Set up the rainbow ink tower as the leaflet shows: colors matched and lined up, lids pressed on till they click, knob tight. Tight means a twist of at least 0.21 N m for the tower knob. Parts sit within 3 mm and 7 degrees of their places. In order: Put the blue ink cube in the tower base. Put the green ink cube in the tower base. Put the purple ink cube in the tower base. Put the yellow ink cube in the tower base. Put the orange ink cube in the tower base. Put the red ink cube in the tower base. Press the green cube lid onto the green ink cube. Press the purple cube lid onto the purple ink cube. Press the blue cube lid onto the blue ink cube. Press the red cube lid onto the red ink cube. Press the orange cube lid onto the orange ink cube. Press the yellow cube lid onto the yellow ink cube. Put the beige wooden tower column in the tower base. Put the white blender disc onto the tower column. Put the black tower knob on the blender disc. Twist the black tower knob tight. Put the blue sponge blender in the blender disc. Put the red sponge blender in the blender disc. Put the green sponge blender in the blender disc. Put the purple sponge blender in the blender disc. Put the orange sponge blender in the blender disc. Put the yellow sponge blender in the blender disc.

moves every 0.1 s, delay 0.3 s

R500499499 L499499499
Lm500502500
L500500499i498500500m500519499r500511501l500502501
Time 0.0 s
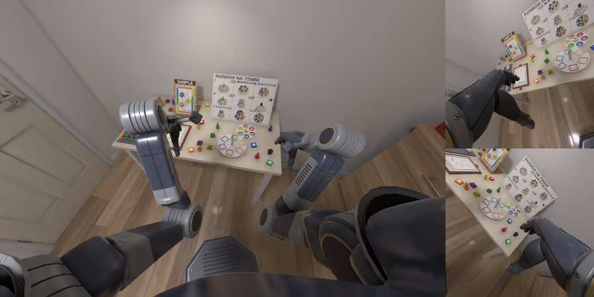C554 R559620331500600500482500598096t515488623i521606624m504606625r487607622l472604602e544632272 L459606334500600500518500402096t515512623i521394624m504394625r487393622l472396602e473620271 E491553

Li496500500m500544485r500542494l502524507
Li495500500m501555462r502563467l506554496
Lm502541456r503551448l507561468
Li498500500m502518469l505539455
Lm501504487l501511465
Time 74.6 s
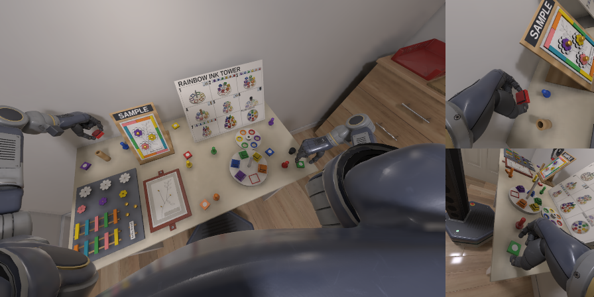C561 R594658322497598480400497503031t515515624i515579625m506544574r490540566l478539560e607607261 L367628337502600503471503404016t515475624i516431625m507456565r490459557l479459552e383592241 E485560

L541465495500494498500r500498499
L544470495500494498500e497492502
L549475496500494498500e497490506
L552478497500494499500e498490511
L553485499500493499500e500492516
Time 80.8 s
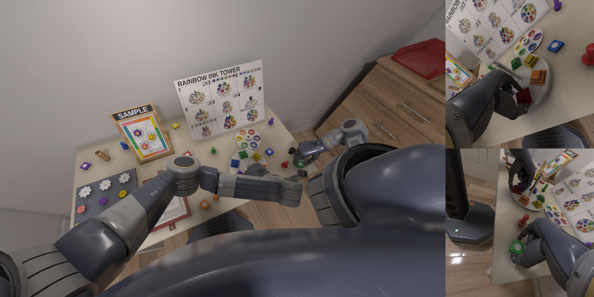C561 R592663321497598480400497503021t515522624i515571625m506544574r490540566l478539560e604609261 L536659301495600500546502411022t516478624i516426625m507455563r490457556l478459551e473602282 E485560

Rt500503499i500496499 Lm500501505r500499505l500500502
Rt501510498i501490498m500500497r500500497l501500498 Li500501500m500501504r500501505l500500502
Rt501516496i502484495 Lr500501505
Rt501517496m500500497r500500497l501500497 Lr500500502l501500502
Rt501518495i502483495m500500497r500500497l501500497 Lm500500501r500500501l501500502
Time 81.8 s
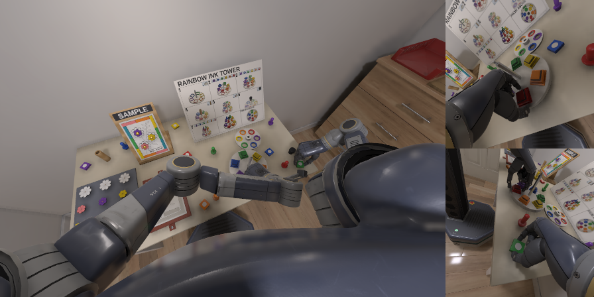C561 R592664321497598480400497503016t515525624i515567625m506544568r490540561l479539555e604609261 L536659301495600500546502411030t515484624i515422625m507457574r490460566l479461559e473602282 E485560

L499487500
R498495499m500500497l500501498 L490485502
R497488501 L474489505
R491480504500498500500t501517496m500501498r500501499l500501499 L459493507
R480475508499496500500 L450496508e453506507
R469475512500494500500 L447498507e449505504
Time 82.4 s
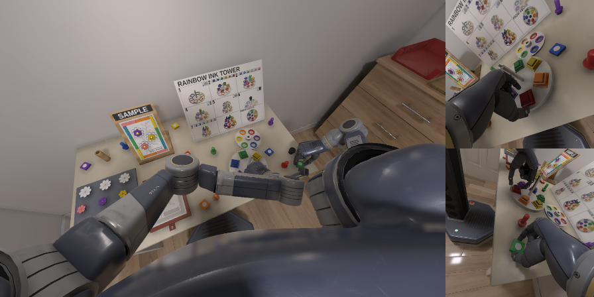C561 R592663321497598480400497503016t515525624i515567625m507544564r490541557l478540552e604609261 L534655302495600500546502411030t515484624i515422625m507457574r490460566l479461560e471602284 E485560

R461478514500493500500r499502499 L447500505e448506499
R455483514500492500500e499497523 L447500504e449504495
R450488513500491500500e502491525 L448498504500499501500e450501492
R446492509500491501500e499493525 L449497504500497501500e452498489
R445496504500492501500e492500524 L448495504500495500500e453496487
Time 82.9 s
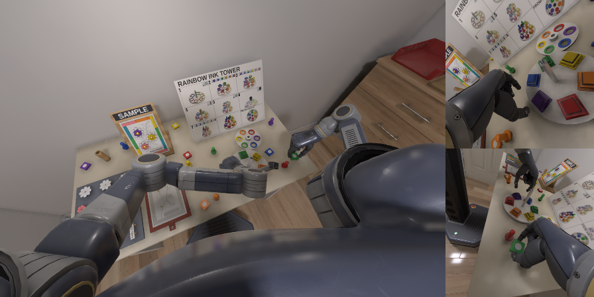C561 R580651327499598479400497495016t515525624i515567625m507545562r490542556l478541551e605608267 L508653305496600500546502411030t515484624i515422625m507457574r490460566l479461560e445606285 E485560

R445499502500492500500e487505524 L447494503500494500500e454493485
R446502501501492500500e485505525 L447493503500493500500e455491482
R450504501501492501500 L446492503500493500500e456489478
R455504501500493501500 L445492502500493501500e456487474
R462504501500495500500 L445493501500492501500e458485471
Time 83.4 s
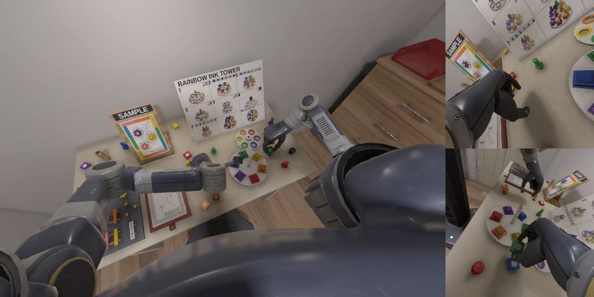C561 R551648331503598479402498478016t515525624i515567625m507545562r490543556l478542551e602606281 L480652307496600500551502414030t515484624i515422625m507457574r490460566l479461560e418604278 E485560

R469505500501497500500 L445494501500492500500e461483469
R480507500 L446493502501492500500e465482467
R491509500 L447490502501491500500e470482466
R498507499 L448490501500491500500e474481466
L447493500500492500500e477481464
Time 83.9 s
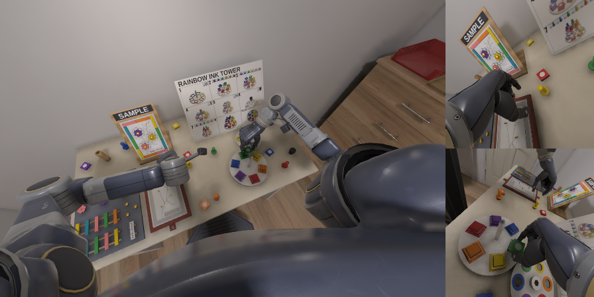C561 R528651331505598479406498467016t515525624i515567625m507545562r490543556l478542551e593608292 L450648308497600499563502422030t515484624i515422625m507457574r490460566l479461560e395597262 E485560

R501500499 L446495500500492500500e481483463
L446496500501491500500e485485464
L446496501501491500500e489486468
L447496502501491500500e493488473
L448497503501491500500e495490478
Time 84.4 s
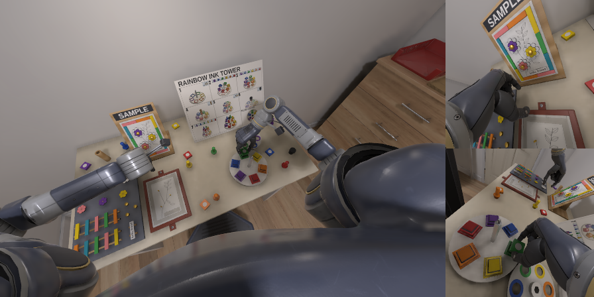C561 R526653332505598480406498467016t515525624i515567625m507545562r490543556l478542551e592609293 L420644309497600499574501433030t515484624i515422625m507457574r490460566l479461560e381587241 E485560

L448499502500492501500e496491481
L448502502500492501500e497493484
L448504502501492500500e499495489
L448506504501492500500e499497493
L448507505501492500500
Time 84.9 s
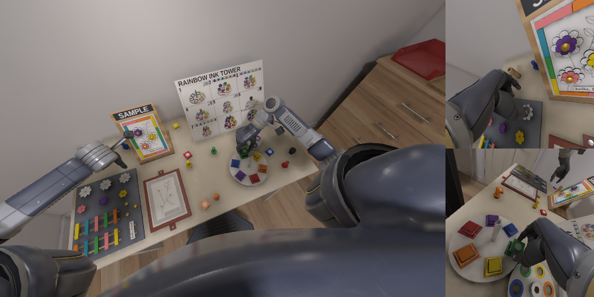C561 R526653332505598480406498467016t515525624i515567625m507545562r490543556l478542551e592609293 L391643309497600500584502447030t515484624i515422625m507457574r490460566l479461560e377580226 E485560

L449510506501492500500
L449512507501493501500e500501509
L453513506501494501500
L459514505500494501500
L467514504500495500500
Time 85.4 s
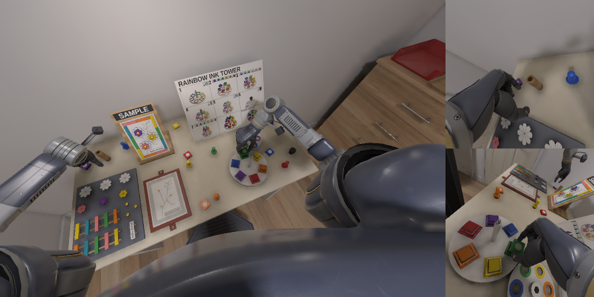C561 R526653332505598480406498467016t515525624i515567625m507545562r490543556l478542551e592609293 L362647311498600500592502460030t515484624i515422625m507457574r490460566l479461560e377580223 E485560

L474513503501497500500
L483511502501498501500
L492509501
L499505500e501501504
L501502499e500498503
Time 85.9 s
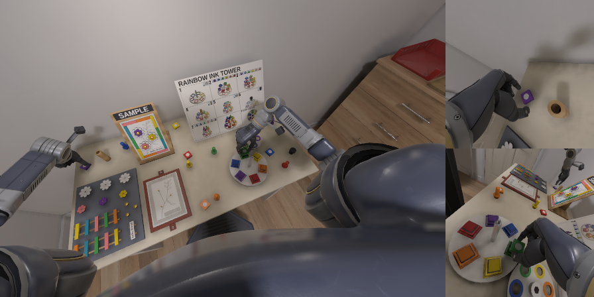C561 R526653332505598480406498467016t515525624i515567625m507545562r490543556l478542551e592609293 L340655314498600500595502469030t515484624i515422625m507457574r490460566l479461560e378582230 E485560

L501499499
hold
hold
hold
hold
